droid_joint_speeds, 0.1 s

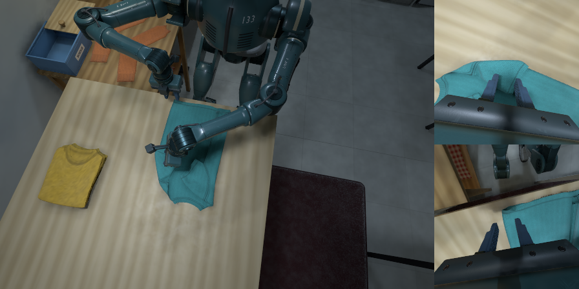R joints 87 53 -84 129 -88 90 -109, 341 -166 70, -1 7 -100, -9 99 7, 36. L joints 88 -2 -88 49 -83 69 -26, 588 -96 65, 11 -38 -92, -96 -27 0, 34. Torso joints 263. Base. Camera 774 118 884, -33 -6 -94, -28 96 4

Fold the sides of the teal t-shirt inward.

[-0.04, 0.00, -0.03, 0.00, -0.06, -0.03, 0.00, 0.65, -0.03, -0.01, 0.00, -0.01, 0.00, -0.01, -0.05, 0.66, 0.000, 0.000, 0.000, 0.00]
